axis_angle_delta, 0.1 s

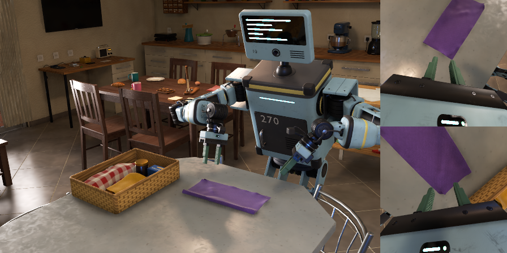R 508 -107 1006, 35 8 -93, 87 -40 29, 47. L 472 201 1029, 41 -49 -77, -88 -43 -20, 29. Base. Camera 1773 805 1685, -74 -59 -32, -62 79 -3

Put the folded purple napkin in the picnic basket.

right position: 1.1 2.5 0.1; rotation: 0.10 0.29 -0.95 16.9; gripper: 5.2
left position: 1.1 1.4 1.2; rotation: 0.12 0.48 0.87 15.8; gripper: 3.1
base: 0.0 0.0 0.0
